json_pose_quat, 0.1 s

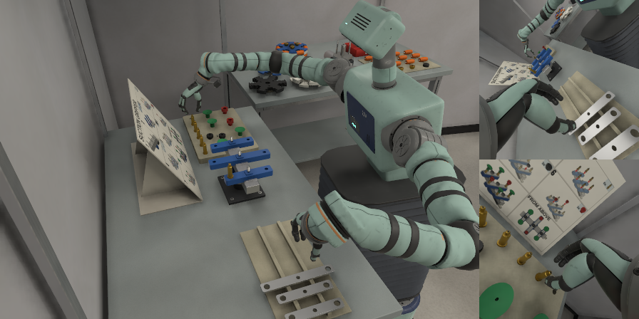R 627 -394 67, 0 0 -100, 99 12 0, 30, tips 12 18 104, 17 60 105, 3 61 105. L 439 420 144, 0 0 -100, -13 99 0, 44, tips 13 -11 105, 17 -67 106, 3 -68 105. Base. Camera 656 911 750, -13 -80 -58, -98 18 -3
{"right": {"position": [0.627, -0.394, 0.067], "rotation": [0.001, 0.661, 0.750, 0.000], "gripper": 0.030, "thumb": [0.012, 0.018, 0.104], "index": [0.017, 0.060, 0.105], "middle": [0.003, 0.061, 0.105]}, "left": {"position": [0.439, 0.420, 0.144], "rotation": [0.002, -0.063, 0.998, 0.000], "gripper": 0.044, "thumb": [0.013, -0.011, 0.105], "index": [0.017, -0.067, 0.106], "middle": [0.003, -0.068, 0.105]}, "base": [0.000, 0.000, 0.000]}

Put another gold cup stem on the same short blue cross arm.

{"right": {"position": [0.628, -0.393, 0.053], "thumb": [0.013, 0.018, 0.105], "middle": [0.003, 0.061, 0.106]}}
